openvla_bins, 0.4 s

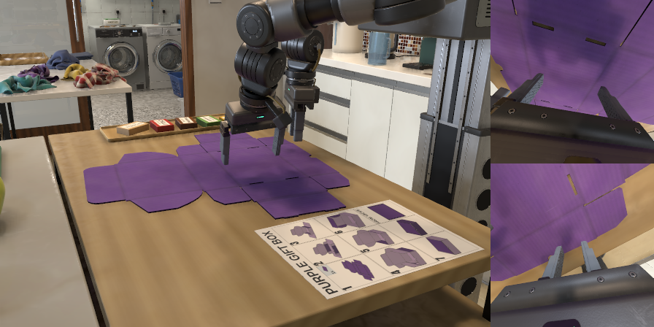R 122 -72 1126, -3 93 37, -11 -37 92, 34. L 12 -22 986, -7 77 63, -93 17 -32, 105. Base. Camera 351, 0 -94 -33

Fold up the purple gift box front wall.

158 151 113 131 141 129 79 92 136 155 137 139 124 243 128 128 128
